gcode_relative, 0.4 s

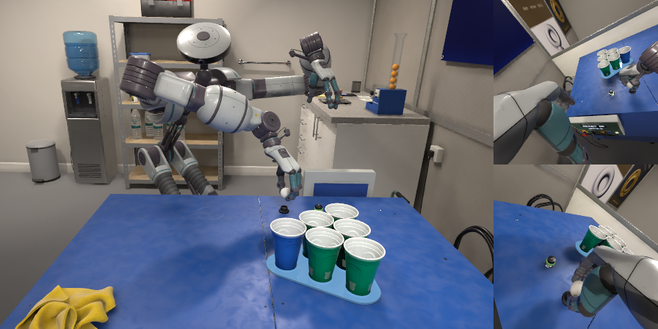R 796 -142 72, 0 1 -100, 97 -26 0, 31, tips 22 33 153, 30 83 154, 6 85 154. L 695 188 347, 0 0 -100, -96 29 0, 119, tips 21 14 152, 30 -130 154, 6 -130 154. Camera 1474 -1075 579, -65 69 -33, 72 69 2

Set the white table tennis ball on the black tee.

T1 G91 G1 X0.2 Y-3.2 Z-7.7 A0.0 B0.0 C0.0 S16.2
T2 G91 G1 X0.1 Y-1.1 Z0.0
